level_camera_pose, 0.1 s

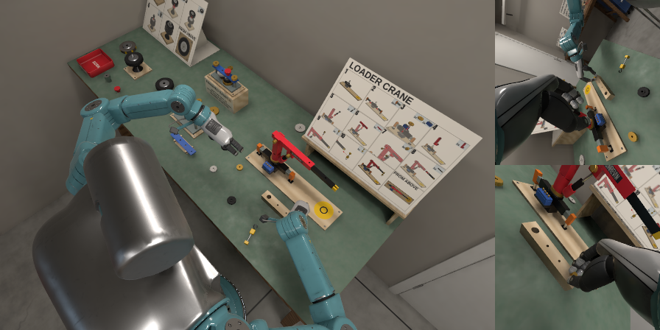R 162 996 392, -1 100 0, 54 0 84, 5, tips 16 37 124, 24 56 126, 6 57 126. L -52 827 576, 36 92 17, -72 16 68, 30, tips 15 -24 124, 23 -69 126, 6 -69 126. Base. Camera 1043, 0 85 52, 100 0 0
R540749348499600500554500584005t500500500i500500500m500500500 L487707394536592517428516568030t500500500i500500500m500500500 B500500500

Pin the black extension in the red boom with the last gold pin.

R540749348499600500554500584000t500506498i500498500m500495498
